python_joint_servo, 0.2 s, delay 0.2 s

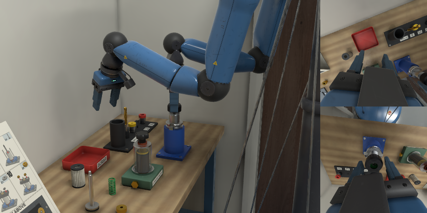R joints -38 5 105 0 -110 -166, 377 16 186, -1 -1 -100, -41 91 0, 62. L joints 5 6 108 10 -95 -26, 535 217 228, 33 -14 -93, -40 -92 0, 54. Torso joints 834. Camera -238 1269 645, 45 -84 -31, -88 -47 -1
right.servo_j([-0.663, 0.080, 1.826, -0.002, -1.914, -2.900])
right.gripper.move(0.062)
left.servo_j([0.085, 0.110, 1.878, 0.169, -1.658, -0.449])
left.gripper.move(0.054)
torso.move(0.834)

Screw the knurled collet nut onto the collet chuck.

right.servo_j([-0.663, 0.077, 1.829, -0.001, -1.913, -2.896])
right.gripper.move(0.039)
left.servo_j([0.084, 0.110, 1.879, 0.169, -1.659, -0.449])
